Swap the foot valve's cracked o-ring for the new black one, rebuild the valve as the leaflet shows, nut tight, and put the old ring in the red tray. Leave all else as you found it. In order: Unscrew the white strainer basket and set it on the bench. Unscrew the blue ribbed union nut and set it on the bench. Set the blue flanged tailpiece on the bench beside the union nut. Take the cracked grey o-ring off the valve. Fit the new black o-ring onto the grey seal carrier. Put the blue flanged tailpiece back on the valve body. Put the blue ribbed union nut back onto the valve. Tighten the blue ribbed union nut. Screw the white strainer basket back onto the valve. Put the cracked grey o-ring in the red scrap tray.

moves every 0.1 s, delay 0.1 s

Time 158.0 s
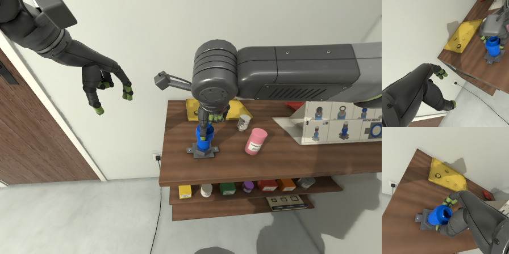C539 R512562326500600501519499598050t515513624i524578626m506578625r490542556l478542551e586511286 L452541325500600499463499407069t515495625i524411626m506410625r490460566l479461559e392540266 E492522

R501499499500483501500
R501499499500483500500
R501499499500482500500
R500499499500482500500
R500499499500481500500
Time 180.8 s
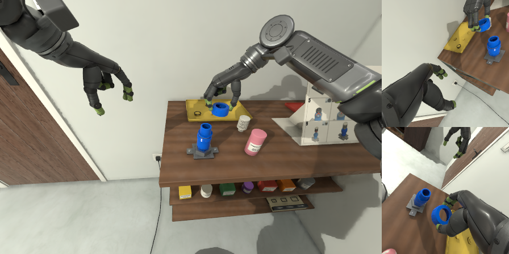C538 R528552347499600500401499512047t515515624i523578625m506576625r490543556l478542551e597532290 L452542325500600499463499407069t515495625i524411626m506410625r490460566l479461559e392541267 E492522

R507510511500519500500
R506510510500518500500
R504511508501517500500
R504511507501517500500e506499495
R503512506500517500500 Le501503503
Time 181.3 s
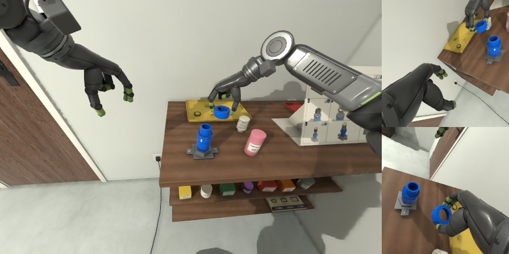C539 R531559352499600500409499542047t516515624i524578625m506576625r490543556l478542551e601533288 L452543325500600499463499407069t515495625i524411626m506410625r490460566l479461559e392540266 E492522

R502514505500516500500e505499497
R502523506500515500500 Le502508506
R502518506501514500500
R502520501501513500500
R502526500500512500500
